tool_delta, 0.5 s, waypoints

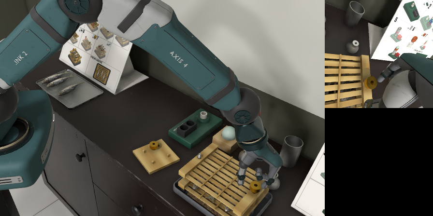R 220 609 520, -23 97 -9, 97 24 5, 27, tips 15 20 124, 14 81 126, 6 43 74. Base. Camera 1597, 0 60 80, 100 -1 0

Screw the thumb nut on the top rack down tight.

R508508499480455452497t500500500i501493500m500500500 B500500500
